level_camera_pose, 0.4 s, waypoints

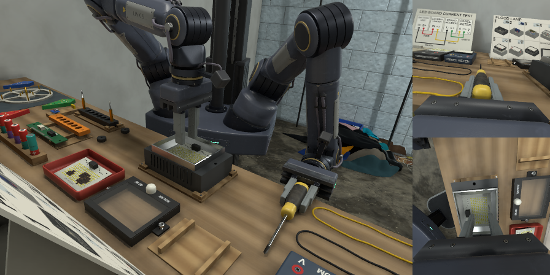R -31 261 550, 0 100 1, -62 1 -79, 31. L 194 349 446, -56 6 -83, -83 0 56, 29. Base. Camera 1163, 2 43 90, 100 -5 0
R492565387500600501438501421031 L549587361444506417417500556029 B500500500

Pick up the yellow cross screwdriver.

R479566368500600500438500421038 L548587361444506417417500556000
